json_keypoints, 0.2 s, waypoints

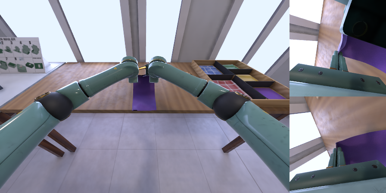R 779 -46 128, 78 4 -63, -63 4 -78, 2. L 777 61 128, 78 -3 -63, -63 -5 -78, 2. Base. Head 0 42. Camera 220 0 448, 74 0 -67, 0 -100 0
{"right": {"points": [685.5, -51.2, 203.5, 786.0, -46.7, 137.1, 772.1, -45.9, 119.8]}, "left": {"points": [683.8, 64.4, 203.3, 770.3, 60.7, 119.5, 784.3, 61.8, 136.7]}, "base": [0.0, 0.0, 0.000], "head": [0.000, 0.732]}

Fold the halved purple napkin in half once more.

{"right": {"points": [693.0, -50.3, 202.6, 793.3, -46.6, 136.1, 780.9, -45.9, 120.4]}, "left": {"points": [692.5, 65.0, 202.8, 780.1, 61.3, 120.3, 792.6, 62.3, 136.0]}, "base": [-0.2, 0.0, 0.000], "head": [0.002, 0.733]}
